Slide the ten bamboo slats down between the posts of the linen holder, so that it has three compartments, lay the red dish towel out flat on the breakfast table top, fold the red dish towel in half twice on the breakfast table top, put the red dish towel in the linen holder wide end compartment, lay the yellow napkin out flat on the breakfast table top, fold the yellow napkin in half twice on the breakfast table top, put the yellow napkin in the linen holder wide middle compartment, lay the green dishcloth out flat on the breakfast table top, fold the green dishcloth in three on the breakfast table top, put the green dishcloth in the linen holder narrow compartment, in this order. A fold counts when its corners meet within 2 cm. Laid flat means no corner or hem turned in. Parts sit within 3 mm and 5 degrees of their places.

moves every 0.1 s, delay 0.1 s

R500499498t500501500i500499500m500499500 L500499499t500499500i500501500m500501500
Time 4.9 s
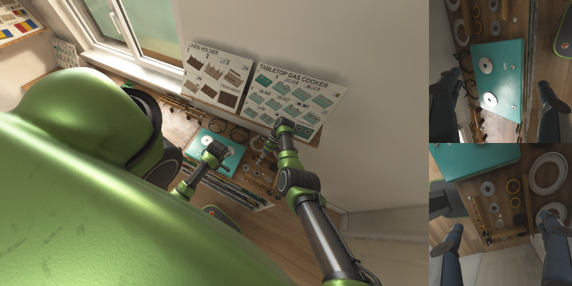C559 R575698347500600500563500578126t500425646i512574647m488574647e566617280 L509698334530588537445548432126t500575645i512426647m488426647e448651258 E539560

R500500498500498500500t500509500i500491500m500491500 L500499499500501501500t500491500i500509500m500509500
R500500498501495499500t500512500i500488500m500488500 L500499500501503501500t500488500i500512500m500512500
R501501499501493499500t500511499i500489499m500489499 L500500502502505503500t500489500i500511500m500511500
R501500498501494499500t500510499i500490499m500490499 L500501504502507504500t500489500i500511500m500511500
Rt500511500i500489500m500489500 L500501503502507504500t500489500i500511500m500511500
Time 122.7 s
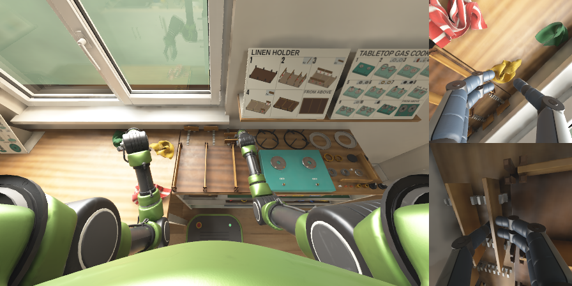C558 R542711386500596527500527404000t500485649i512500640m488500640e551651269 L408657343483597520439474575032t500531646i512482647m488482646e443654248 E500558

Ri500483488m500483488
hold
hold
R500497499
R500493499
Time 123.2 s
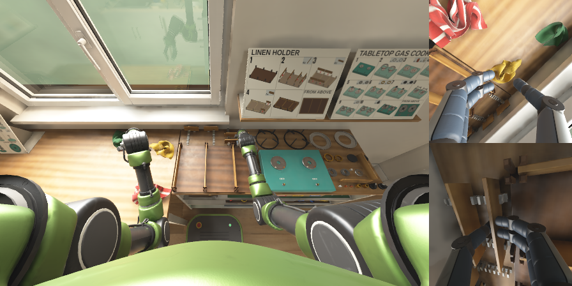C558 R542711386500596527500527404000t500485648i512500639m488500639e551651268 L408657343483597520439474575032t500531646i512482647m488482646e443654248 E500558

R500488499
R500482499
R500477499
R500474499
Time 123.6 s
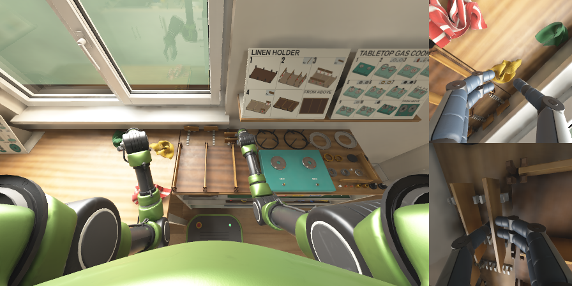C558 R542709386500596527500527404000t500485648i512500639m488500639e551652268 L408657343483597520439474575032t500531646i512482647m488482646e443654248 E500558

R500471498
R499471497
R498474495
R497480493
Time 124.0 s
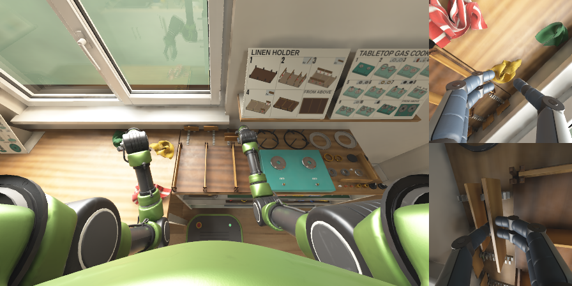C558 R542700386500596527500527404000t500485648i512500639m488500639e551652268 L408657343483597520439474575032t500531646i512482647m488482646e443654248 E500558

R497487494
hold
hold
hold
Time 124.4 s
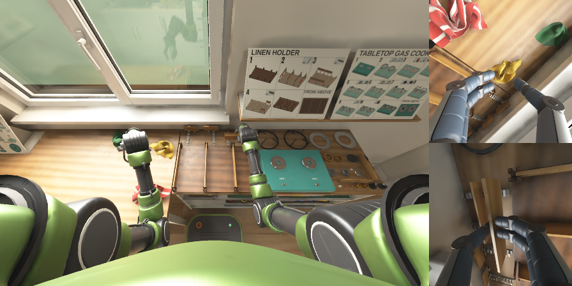C558 R541695385500596527499527404000t500485648i512500639m488500639e551652267 L408657344483597520439474575032t500531646i512482647m488482646e443654248 E500558

hold
R494499498
R487499496501500500500
R477498493
R470497491502500500500
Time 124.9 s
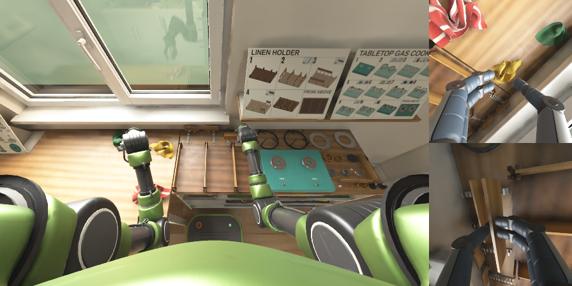C558 R539695384500596527499527404000t500485648i512500639m488500639e551652266 L408657343483597520439474575032t500531646i512482647m488482646e443654248 E500558

R465497491
R463498491502499500500
R462499491
R462501490502499500500
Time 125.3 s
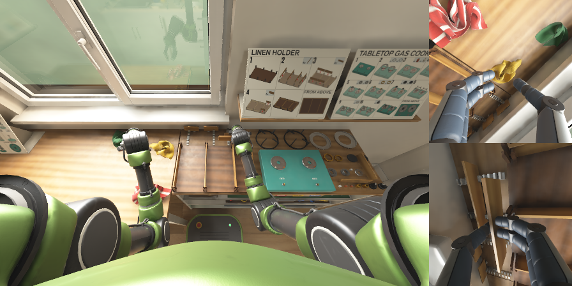C558 R529695382500596529500529404000t500485648i512500639m488500639e549652265 L408657344483597520439474575032t500531646i512482647m488482646e443654248 E500558

R463502490
R464503489502500501500
R469503492
R475502494
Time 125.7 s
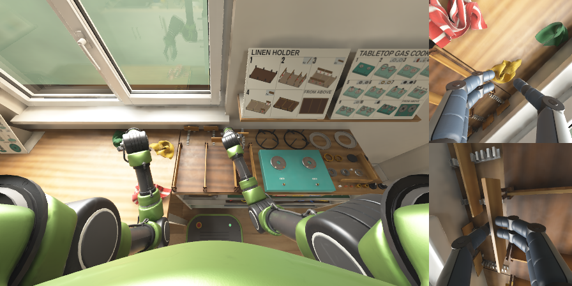C558 R518695379500595531500531405000t500485648i512500639m488500639e547652264 L408657344483597520439474575032t500531646i512482647m488482646e443654248 E500558

R485501497
hold
hold
hold
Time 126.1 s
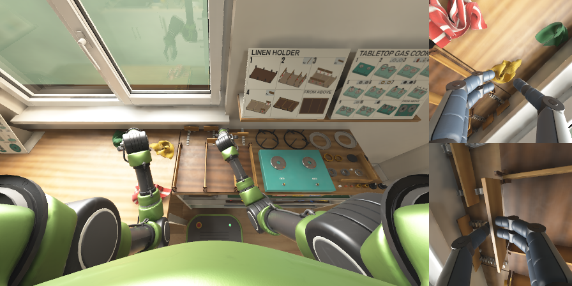C558 R511696378500595531500531405000t500485648i512499639m488500639e546652264 L408657344483597520439474575032t500531646i512482647m488482646e443654248 E500558

R500499499
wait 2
R501499498501500499500
R502500497
hold
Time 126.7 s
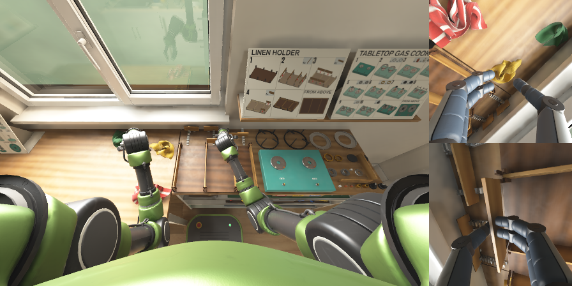C558 R511696378500595532500532405000t500485648i512499639m488500639e546652264 L408657344483597520439474575032t500531646i512482647m488482646e443654248 E500558

R501501498
R501503499
R501505500
R501506500
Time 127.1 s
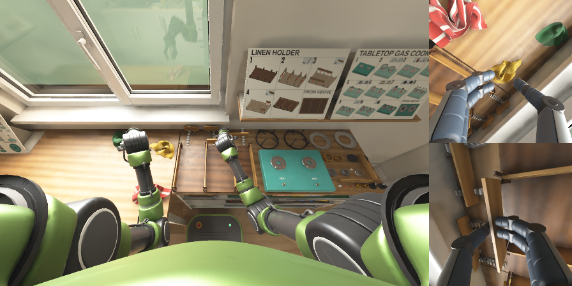C558 R511697377501595532500532405000t500485648i512499639m488500639e546652263 L408657344483597520439474575032t500531646i512482647m488482646e443654248 E500558

R501506499
R501507498
R501506498
hold
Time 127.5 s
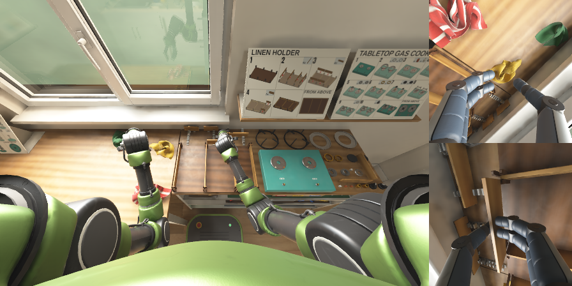C558 R512699377501595532500532405000t500485648i512499639m488500639e546652263 L408657344483597520439474575032t500531646i512482647m488482646e443654248 E500558

R500502499
hold
hold
hold
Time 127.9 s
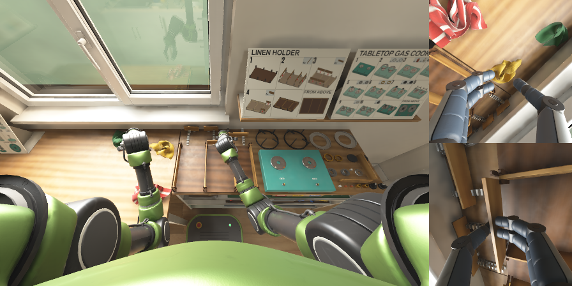C558 R512700377501595532500532405000t500485648i512499639m488500639e546652263 L408657344483597520439474575032t500531646i512482647m488482646e443654248 E500558

R500502499
R500506499
R500510499
R499514499
R500515498
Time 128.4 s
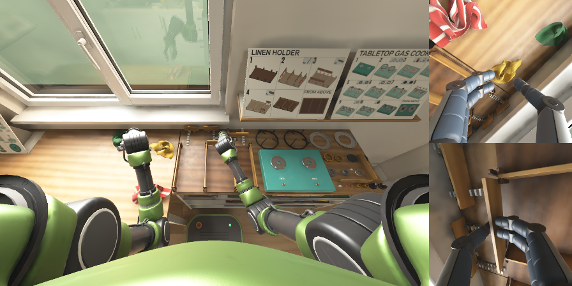C558 R511702377501595532500532405000t500485648i512499639m488500639e546652263 L408657344483597520439474575032t500531646i512482647m488482646e443654248 E500558

R500516498
R501515498
R501514499
R501511499
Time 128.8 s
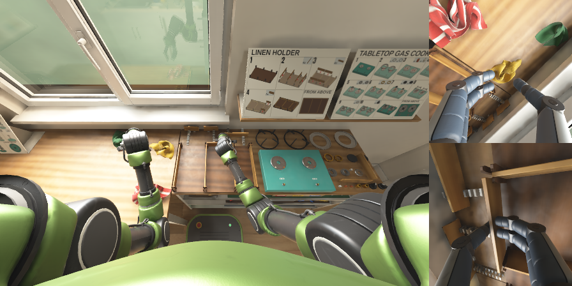C558 R511707377501595532500532405000t500485648i512499639m488499639e546652264 L408657344483597520439474575032t500531646i512482647m488482646e443654248 E500558

R501509499
hold
hold
hold
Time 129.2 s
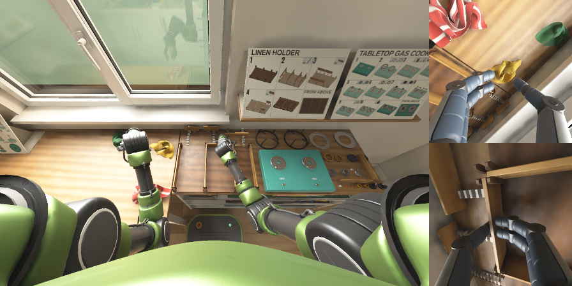C558 R511710377501595532500532405000t500485648i512499639m488499639e546652264 L408657344483597520439474575032t500531646i512482647m488482646e443654248 E500558

hold
Rt500489500i500510507m500510507
Rt500486498i500518507m500518507
Rt500489497i500520508m500520508
Rt500488498i500517504m500516504
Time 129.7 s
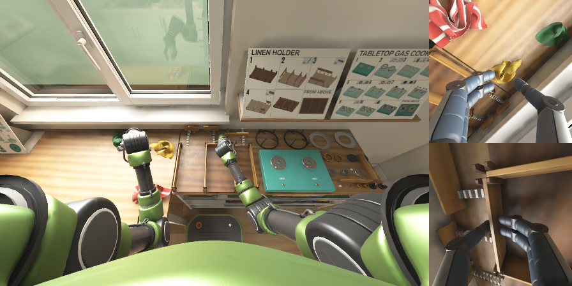C558 R511710377501595532500532405018t500475647i512510644m488510645e546652264 L408657344483597520439474575032t500531646i512482647m488482646e443654248 E500558

Rt500498499m500509501
Rt500503500i500503500m500503500
Rt500506500i500499500m500499500
hold
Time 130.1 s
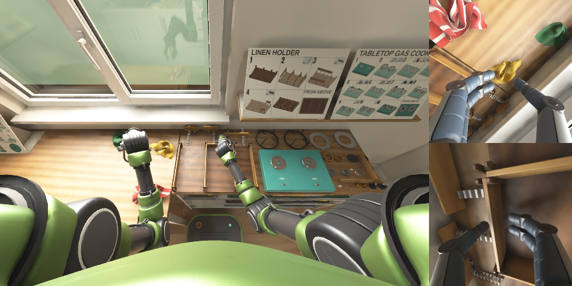C558 R511710377501595532500532405032t500472646i512522647m488521647e546652264 L408657344483597520439474575032t500531646i512482647m488482646e443654248 E500558

hold
Rt500501500
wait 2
R500493499
R501486499
R501475498
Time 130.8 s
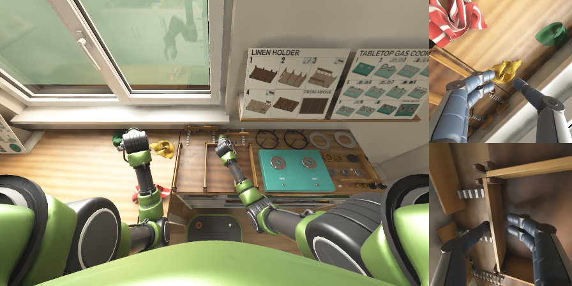C558 R511710377501595532500532405027t500476646i512520647m488520647e546652264 L408657344483597520439474575032t500531646i512482647m488482646e443654248 E500558

R503469499
R511472505
R521481511
R529490516
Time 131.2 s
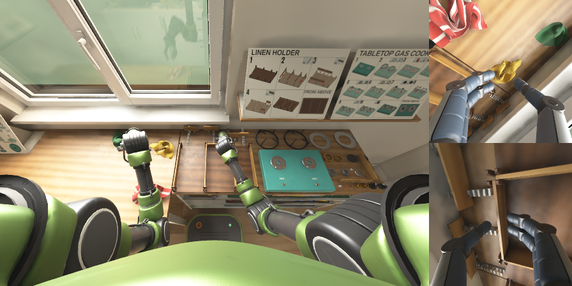C558 R512702377501595532500532405027t500476646i512520647m488520647e546652263 L408657344483597520439474575032t500531646i512482647m488482646e443654248 E500558

R534497518500501501500
R535500519
R536501519
R537501519501500500500
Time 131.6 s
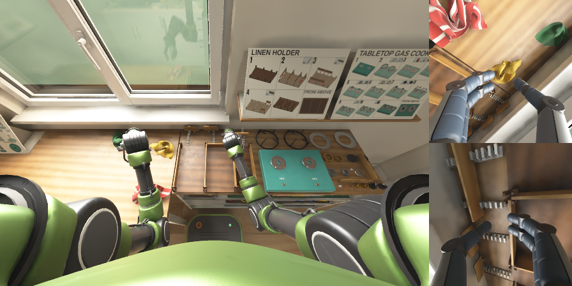C558 R522700383500595532500532405027t500476646i512520647m488520647e547652266 L408657344483597520439474575032t500531646i512482647m488482646e443654248 E500558

R537502520
R535504521501500500500
R533506521
R530509522
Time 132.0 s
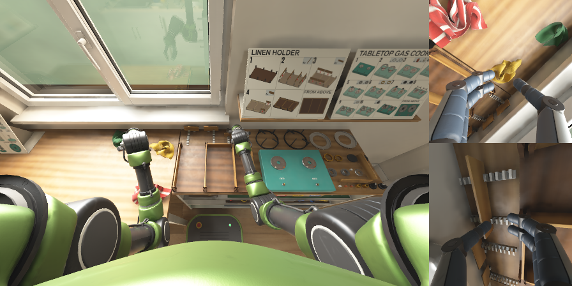C558 R533701390500595532500532405027t500476646i512520647m488520647e549651270 L408657344483597520439474575032t500531646i512482647m488482646e443654248 E500558

R526510524
R517509523
R508505520
R503502513
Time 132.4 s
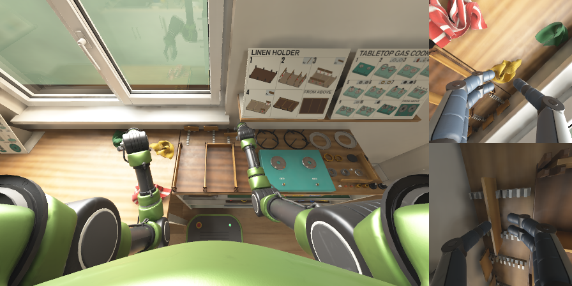C558 R541704397500595532499532405027t500476646i512520647m488520647e550649276 L408657343483597520439474575032t500531646i512482647m488482646e443654248 E500558

hold
hold
R500499500
hold
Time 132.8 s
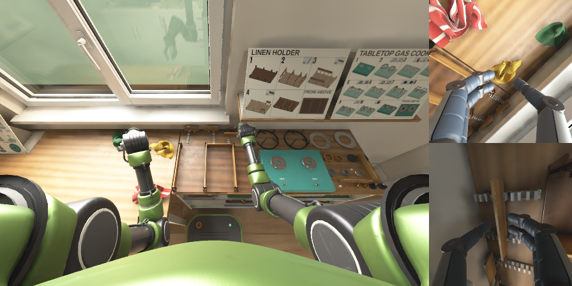C558 R542705400500595532499532405027t500476646i512520647m488520647e550648280 L408657343483597520439474575032t500531646i512482647m488482646e443654248 E500558

hold
R500503499
R500506499
R500511499
R500513499
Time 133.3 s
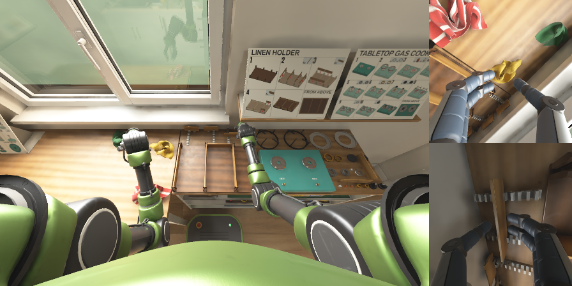C558 R542706401500595533499533405027t500476646i512520647m488520647e550648280 L408657343483597520439474575032t500531646i512482647m488482646e443654248 E500558

R500513499
R500511499
R500507499
R500504499
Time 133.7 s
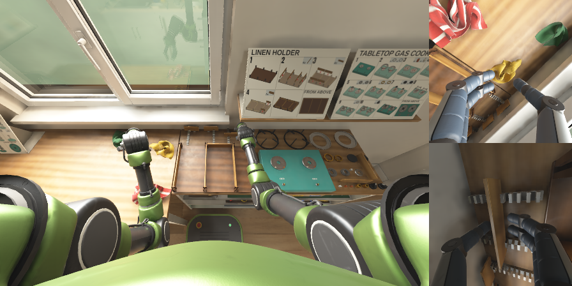C558 R542710401500595533499533405027t500476646i512520647m488520647e550647281 L408657343483597520439474575032t500531646i512482647m488482646e443654248 E500558

hold
hold
hold
Rt500510500i500491500m500492500
Rt500514500i500480492m500480492
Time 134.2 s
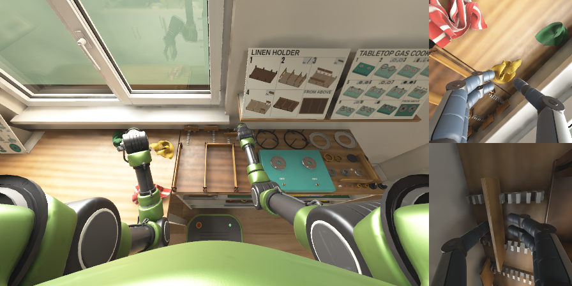C558 R542711401500595533499533405026t500476646i512520647m488519647e550647281 L408657343483597520439474575032t500531646i512482647m488482646e443654248 E500558

Ri500480492m500480492
Ri500484492m500484492
Rt500508498i500486492m500486492
Rt500513496i500483489m500483489
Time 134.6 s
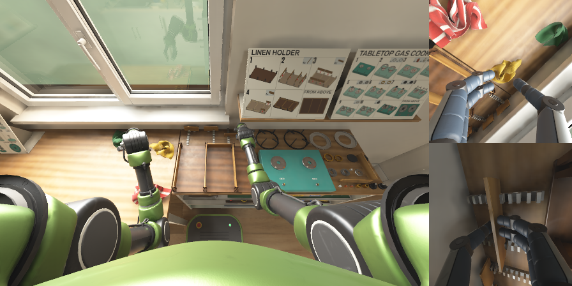C558 R542711401500595533499533405001t500484647i512502641m488502641e550647281 L408657343483597520439474575032t500531646i512482647m488482646e443654248 E500558

Rt500518493i500483488m500483488
Rt500523490i500483488m500483488
Rt500528487i500483488m500483488
Rt500528486
hold
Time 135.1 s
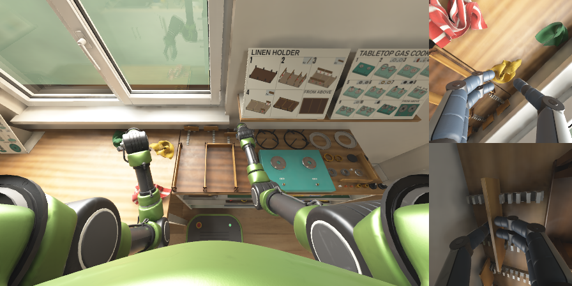C558 R542711401500595533499533405000t500483648i512499639m488499639e550647281 L408657343483597520439474575032t500531646i512482647m488482646e443654248 E500558

hold
R500496498
R500493498
R500489498
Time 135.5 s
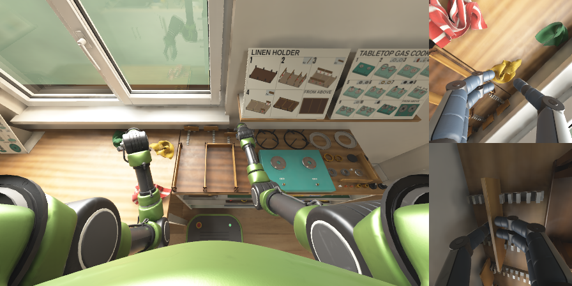C558 R542711400500595533499533405000t500483648i512498638m488499638e550647281 L408657343483597520439474575032t500531646i512482647m488482646e443654248 E500558

R501486498
R500485497
R500485496
R497488492
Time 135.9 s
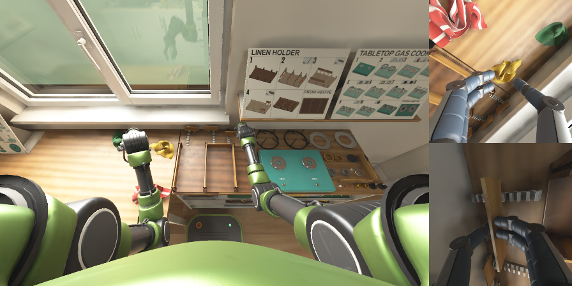C558 R542707400500595533499533405000t500484648i512498638m488498638e550648280 L408657343483597520439474575032t500531646i512482647m488482646e443654248 E500558

R494489488
R487487482
R480483479
R473480478
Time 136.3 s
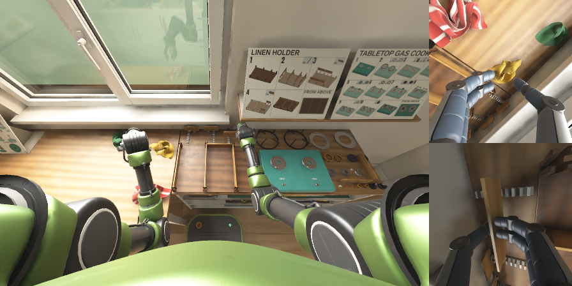C558 R539703396500595533499533405000t500483648i512498638m488498638e550649277 L408657343483597520439474575032t500531646i512482647m488482646e443654248 E500558

R468477481
R465479484
R464482487
R462489488
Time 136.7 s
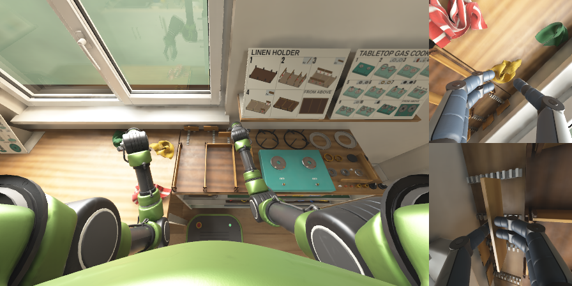C558 R529697391500594533499533406000t500483648i512498638m488498638e548651272 L408657344483597520439474575032t500531646i512482647m488482646e443654248 E500558

R459493489501500500500
R457496489
R456497489502499501500
R456497489
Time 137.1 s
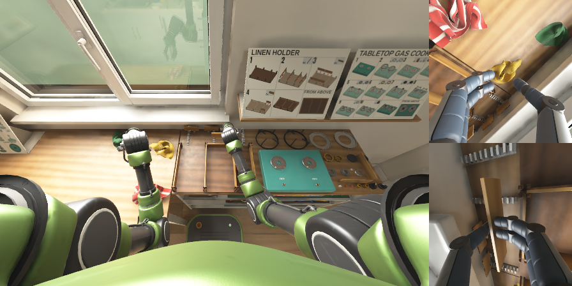C558 R517695388500594533499533406000t500483648i512498638m488498638e545651270 L408657343483597520439474575032t500531646i512482647m488482646e443654248 E500558

R456497489502499501500
R455497489
R455498488
R455498488501500500500
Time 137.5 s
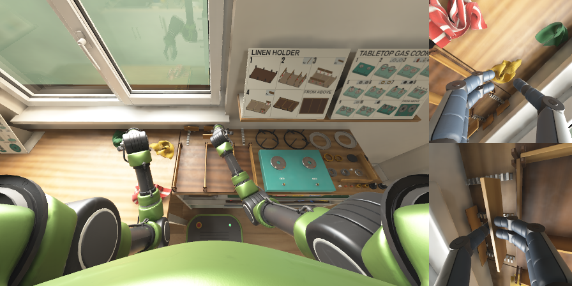C558 R503694384499594535500535406000t500483648i512498638m488498638e542650270 L408657343483597520439474575032t500531646i512482647m488482646e443654248 E500558

R456498488502500500500
R456499488
R456499489502499501500
R456500490
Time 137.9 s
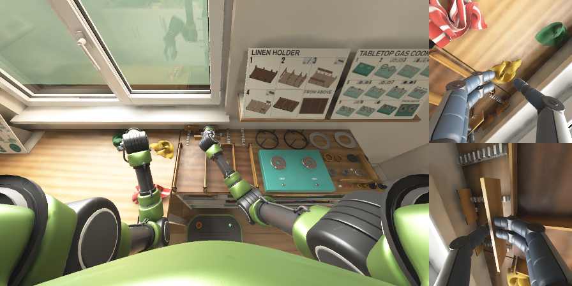C558 R489694381500593537500537407000t500483648i512498638m488498638e537649271 L408657343483597520439474575032t500531646i512482647m488482646e443654248 E500558

R457501491
R458502492
R459503492
R465503492
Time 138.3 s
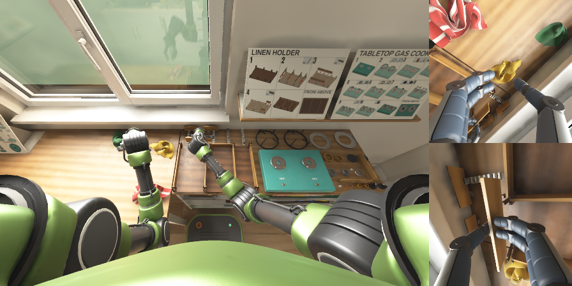C558 R475694378499593537501537407000t500483648i512498638m488498638e531647274 L408657344483597520439474575032t500531646i512482647m488482646e443654248 E500558

R472502492
R483500495
hold
hold
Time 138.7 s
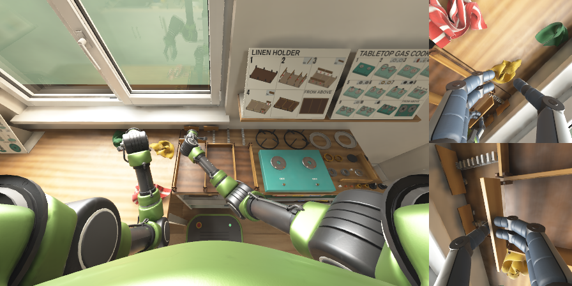C558 R466695377499593537500537407000t500483648i512498638m488498638e526645276 L408657343483597520439474575032t500531646i512482647m488482646e443654248 E500558

R500499499
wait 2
R500501500499501500500
R499503501498502499500
R499504501
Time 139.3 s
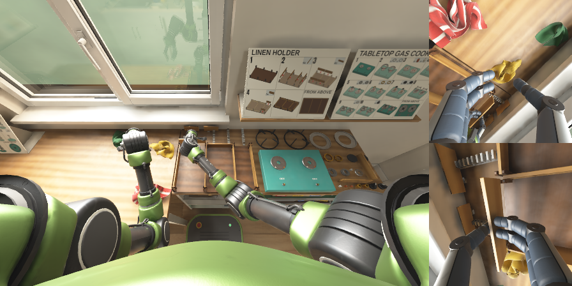C558 R466695376499593537500537407000t500483648i512498638m488498638e525645276 L408657343483597520439474575032t500531646i512482647m488482646e443654248 E500558

R500505501
R501505500
R501505500
R502506500
